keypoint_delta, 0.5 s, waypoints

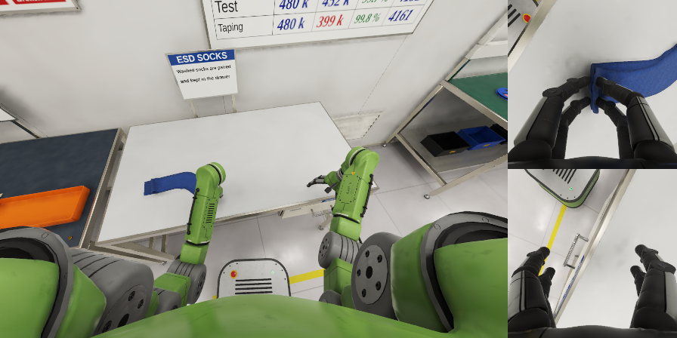R 312 698 324, -17 98 -3, -63 -9 77, 126, tips 18 -71 147, 18 71 147, -18 71 147, -18 -71 147. L -196 716 329, -22 96 16, -77 -27 58, 5, tips 18 11 148, 18 -11 149, -18 -10 149, -18 12 149. Base. Camera 1545, 0 83 55, 100 0 0

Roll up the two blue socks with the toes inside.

R500500500497500504503500497t500500500i500500500m500501500r500500500 L459479532566517448559501454t500480492i500524487m500526486r500475487 B500500500
